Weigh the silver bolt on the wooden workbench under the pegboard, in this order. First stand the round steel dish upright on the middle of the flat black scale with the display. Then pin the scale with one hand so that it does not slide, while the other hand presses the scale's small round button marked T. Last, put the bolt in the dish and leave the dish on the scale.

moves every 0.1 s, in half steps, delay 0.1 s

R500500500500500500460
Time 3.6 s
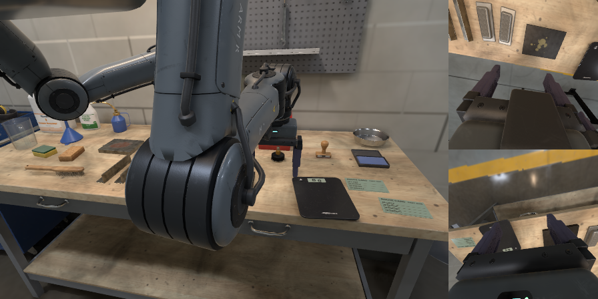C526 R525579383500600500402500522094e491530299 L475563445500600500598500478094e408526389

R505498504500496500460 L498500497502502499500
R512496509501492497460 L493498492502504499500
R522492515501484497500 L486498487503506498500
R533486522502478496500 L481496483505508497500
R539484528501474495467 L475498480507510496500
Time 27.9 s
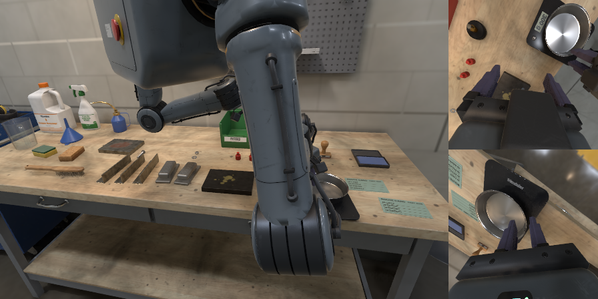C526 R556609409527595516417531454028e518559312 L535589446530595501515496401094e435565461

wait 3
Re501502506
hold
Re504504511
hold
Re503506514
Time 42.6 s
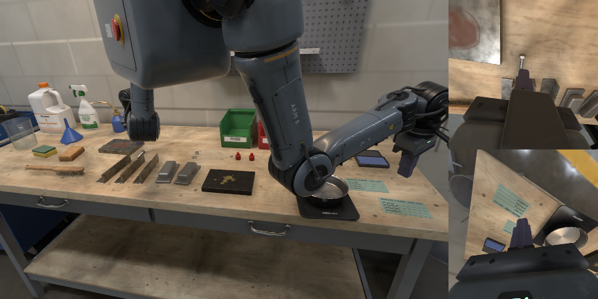C526 R618595398507599513412512454000e533561358 L396615514499600500596500472000e434565437

R500500500500500500540 L501528502500498500500
R500500500500500500540 L500530500
R500500500500500500540 L500532500500498500500
R500500500500500500540 L500532500500496500500
R500500500500500500535 L500528500
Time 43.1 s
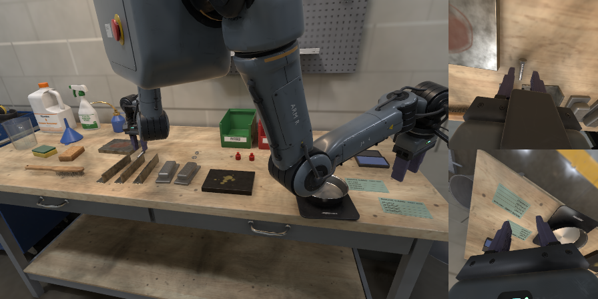C526 R618595398507599513412512454067e533561358 L396623514500600500597500474036e441566441

L498522501500498500500
L498516501
L500510500
hold
hold
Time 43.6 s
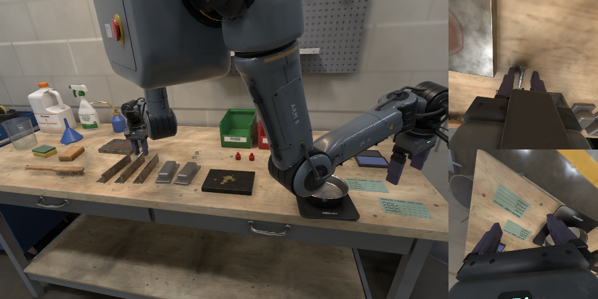C526 R618595398507599513412512454094e533561358 L396628514500600500597500475036e444566444

hold
L497502499500498500464
L496504500500496500500
L497504502
hold
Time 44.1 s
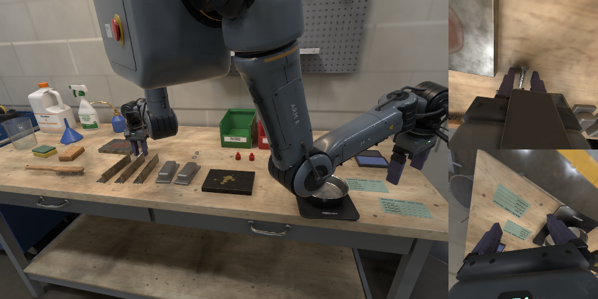C526 R618595398507599513412512454094e533561358 L395629514500600500597500477029e445566444

L500500500
hold
hold
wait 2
L500482500
L499462503
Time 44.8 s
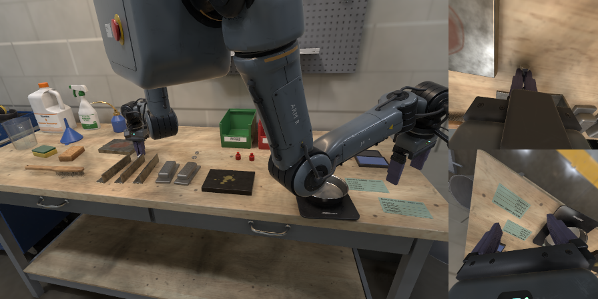C526 R618595398507599513412512454094e533561358 L395627514500600500597500477009e444566444

L498444501
L505434501500502500500
L526438497500510500500
L549452493500518500500
L573472486498526501500
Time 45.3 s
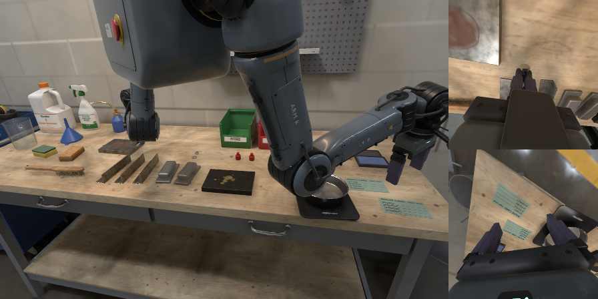C526 R618595398507599513412512454094e533561358 L400612514499600500595501470009e431564433

L587486483499532503500
L591492482499534503500
L594492483499534503500
L592492484500534504500e457482474
L592494484500534504500
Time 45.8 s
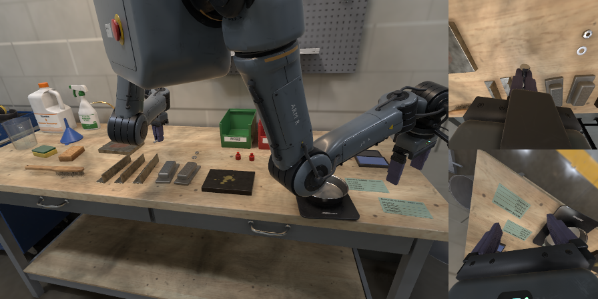C526 R618595398507599513412512454094e533561358 L425609509494600500581505442009e423559422

L594494483499534503500
L592492484499534503500
L592492484499536503500
L593492481498534501500
L595492476499532498500
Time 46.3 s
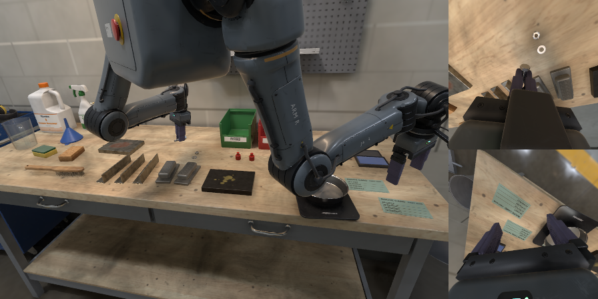C526 R618595398507599513412512454094e533561358 L451607503491600502558506419009e408556428

L594492472498532497500e483504547
L593494465497532495500
L591496462499532494500
L592498459498530492500
L593496461498530492500
